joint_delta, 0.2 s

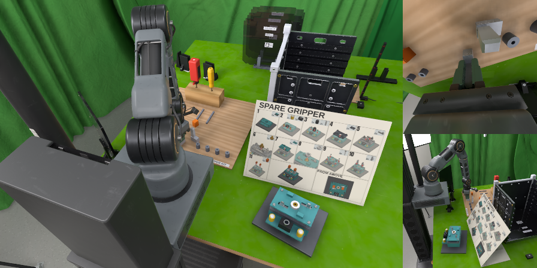R joints -23 50 124 1 6 39, 370 129 51, 0 0 -100, -30 -95 0, 11. Torso joints 592. Base. Camera -291 -300 851, 63 31 -71, 37 -93 -7

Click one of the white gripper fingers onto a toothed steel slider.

R503433529497537500489 B500500500
